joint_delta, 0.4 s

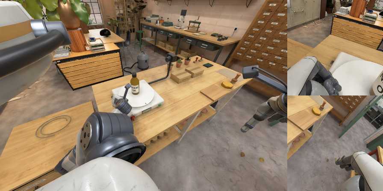R joints 98 12 -79 91 -118 94 -105, 492 40 1161, 0 0 -100, 100 0 0, 96, tips 15 -12 123, 21 106 124, 4 106 125, -13 107 122, -28 104 102. L joints -40 13 45 133 -13 -78 122, 188 539 973, 56 45 -70, 63 -78 0, 0, tips 21 -44 81, 18 -48 125, 6 -44 75, -10 -41 66, -23 -39 60. Torso joints 654. Camera 80 72 1450, 35 63 -70, 87 -49 0

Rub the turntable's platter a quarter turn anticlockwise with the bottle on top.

L489504482484489515527500t500500501i499499500m500501500r500500500l500500500
